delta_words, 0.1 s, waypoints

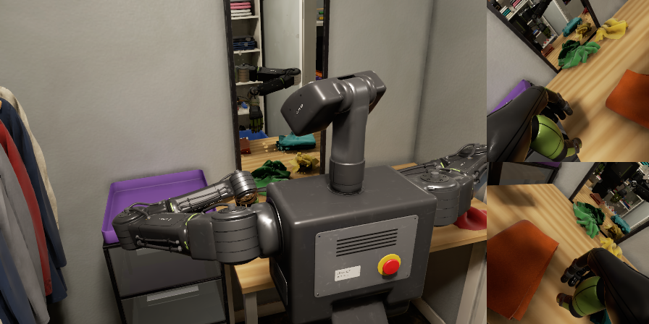R 267 689 1026, -2 100 5, -42 -6 91, 17, tips 15 31 125, 21 62 126, 4 64 125, -12 62 122, -28 66 110. L -9 627 1011, 1 99 14, -4 14 -99, 39, tips 15 -20 124, 21 -74 126, 4 -74 125, -13 -75 121, -27 -77 109. Base. Camera 1580, -2 40 92, 100 6 0

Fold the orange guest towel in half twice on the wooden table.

R right 11 up 9 away 17 tipnear 1 open 13t500489500i500512500m500509500r500508500l501511499 L right 0 tipaway 0 open 1t500500500i500501500m500500500r500500500l500500500 B500500500
